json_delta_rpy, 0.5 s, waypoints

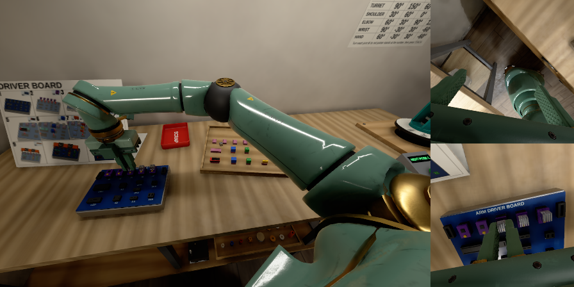R 582 -21 73, 0 0 -100, -52 -85 0, 12. L 452 359 236, 0 0 -100, 0 -100 0, 110. Base. Head -38 40. Camera 181 -52 415, 61 -47 -64, -61 -79 0

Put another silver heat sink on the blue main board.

{"right": {"position": {"x": 0.8, "y": -1.2, "z": -7.0}, "grip": 0.00}, "left": {"position": {"x": -0.1, "y": -0.1, "z": 0.1}, "rotation": {"roll": 0.1, "pitch": -0.1, "yaw": 0.0}}, "base": {"forward": 0.1, "left": 0.1, "turn_left": 0.0}}
